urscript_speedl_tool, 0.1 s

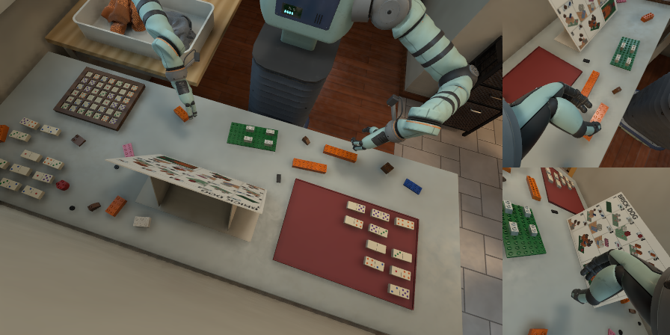R -160 713 509, 0 100 0, 33 0 -94, 29, tips 13 19 104, 18 60 105, 4 60 105. L 396 676 407, 2 77 64, 64 -50 59, 28, tips 13 -19 104, 18 -59 105, 4 -60 105. Base. Camera 1597, 6 92 39, 100 -6 0

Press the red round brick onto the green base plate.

speedl(in_tool([0.005, 0.002, -0.002, 0.00, 0.00, 0.00]), a=5) # right
rq_move(164) # right
set_thumb([0.000, 0.000, 0.000]) # right
set_index([0.000, 0.000, 0.000]) # right
set_middle([0.000, 0.000, 0.000]) # right
speedl(in_tool([-0.004, 0.004, 0.001, 0.00, 0.00, 0.00]), a=5) # left
rq_move(165) # left
set_thumb([0.000, 0.000, 0.000]) # left
set_index([0.000, 0.000, 0.000]) # left
set_middle([0.000, 0.000, 0.000]) # left
set_base([0.005, -0.007, 0.00])
